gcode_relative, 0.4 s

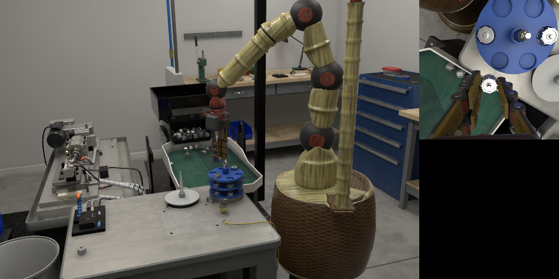R 407 -66 141, 0 -1 -100, 58 81 -1, 26. Base. Camera 275 1406 690, 11 -95 -31, -99 -10 -4

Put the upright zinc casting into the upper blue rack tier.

G91 G1 X-11.4 Y31.2 Z-6.5 A0.0 B0.2 C4.0 S0.0
